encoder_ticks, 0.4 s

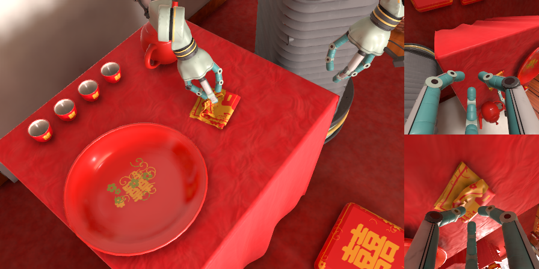R joints 87 79 -89 103 -102 86 106, 449 -406 62, 16 33 -93, 29 88 37, 28, tips 0 -21 147, 19 11 147, -19 11 146. L joints 94 14 -84 94 -110 85 28, 499 -90 143, 7 -42 -90, 88 -40 25, 30, tips 0 23 147, 20 -12 146, -20 -12 147. Torso joints 190. Camera 1092 -439 831, -55 -1 -83, 10 99 -7
3039,2943,1040,3218,892,3023,3252,28,0,-21,147,19,11,147,-19,11,146,3115,2211,1097,3112,797,3014,2367,30,0,23,147,20,-12,146,-20,-12,147,190

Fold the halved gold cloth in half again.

3132,2875,977,3207,816,3152,3076,11,0,-12,145,10,6,145,-10,6,144,3114,2211,1098,3112,795,3015,2367,30,0,23,146,20,-12,146,-20,-12,147,190
